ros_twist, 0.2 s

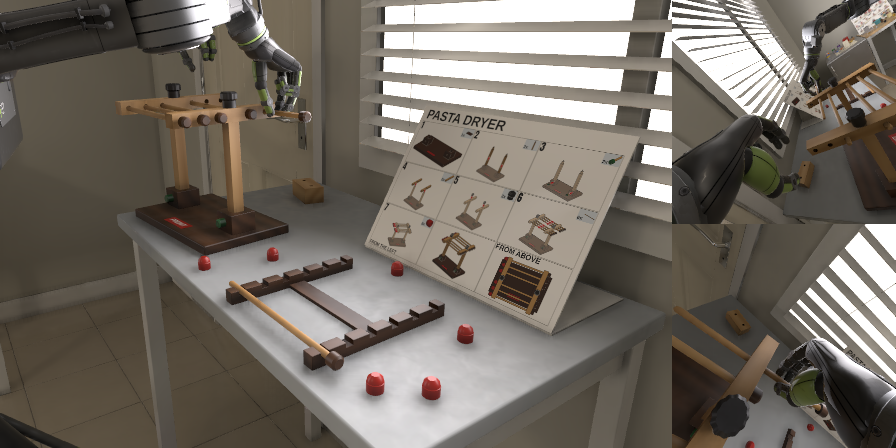R 551 -8 262, -1 2 -100, 92 39 0, 6, tips 15 40 124, 22 61 126, 4 60 125, -10 40 66, -22 39 60. L 472 355 337, 24 -35 -91, -52 75 -42, 46, tips 15 -16 124, 23 -77 125, 6 -77 125, -10 -40 66, -21 -39 59. Base. Camera 257 -1054 401, 35 88 -33, 93 -37 0

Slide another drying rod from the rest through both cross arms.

right_twist: {linear: {x: 0.000, y: 0.000, z: 0.000}, angular: {x: 0.00, y: 0.00, z: 0.00}}
right_gripper: {position: 0.000}
right_thumb: {thumb_x: 0.000, thumb_y: 0.000, thumb_z: 0.000}
right_index: {index_x: 0.000, index_y: 0.000, index_z: 0.000}
right_middle: {middle_x: 0.000, middle_y: 0.000, middle_z: 0.000}
right_ring: {ring_x: 0.000, ring_y: 0.000, ring_z: 0.000}
right_little: {little_x: 0.000, little_y: 0.000, little_z: 0.000}
left_twist: {linear: {x: 0.000, y: -0.002, z: 0.001}, angular: {x: 0.00, y: 0.00, z: 0.00}}
left_gripper: {position: 0.046}
left_thumb: {thumb_x: 0.000, thumb_y: 0.000, thumb_z: 0.000}
left_index: {index_x: 0.000, index_y: 0.000, index_z: 0.000}
left_middle: {middle_x: 0.000, middle_y: 0.000, middle_z: 0.000}
left_ring: {ring_x: 0.000, ring_y: 0.000, ring_z: 0.000}
left_little: {little_x: 0.000, little_y: 0.000, little_z: 0.000}
cmd_vel: {linear: {x: 0.000, y: 0.000}, angular: {z: 0.00}}
